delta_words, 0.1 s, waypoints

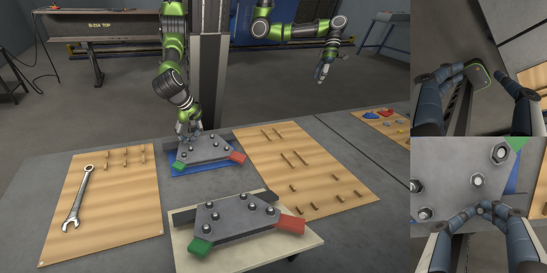R -46 485 577, -4 100 -6, -95 -5 -30, 7, tips 0 -12 144, 12 12 145, -12 11 144. L 592 373 946, 0 100 1, -30 0 -95, 55, tips 0 37 146, 12 -35 146, -12 -36 146. Base. Camera 537, 2 63 77, 100 -4 0

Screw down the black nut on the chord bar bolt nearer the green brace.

R left 1 near 1 cw 58 tipright 4 close 7t500516492i500488495m500490496 L right 0 open 1i500500500m500500500 B500500500
